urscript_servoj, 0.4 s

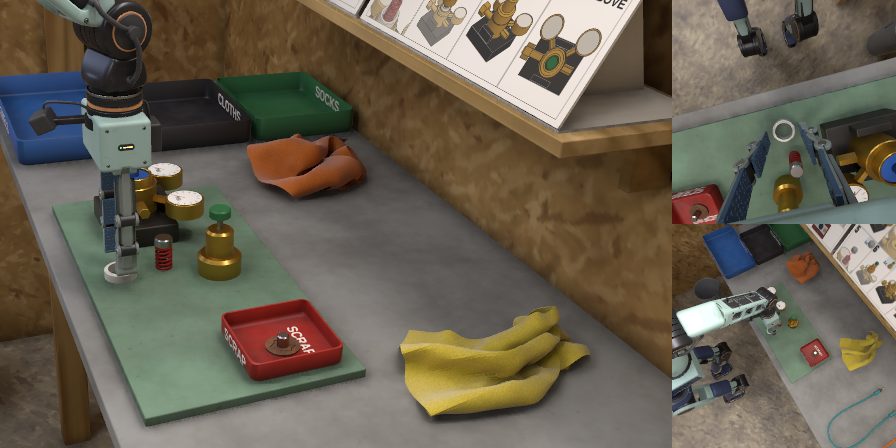R joints 44 34 46 111 -32 49 20, 477 -60 55, -1 0 -100, 1 100 0, 52. Torso joints 306. Camera 229 -1071 609, 43 79 -44, 89 -45 7
servoj([0.7663, 0.6007, 0.8009, 1.9334, -0.5647, 0.8557, 0.3485])
rq_move(159)
set_torso([0.306])

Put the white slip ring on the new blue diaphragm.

servoj([0.7624, 0.6338, 0.7967, 1.9404, -0.6059, 0.8327, 0.3791])
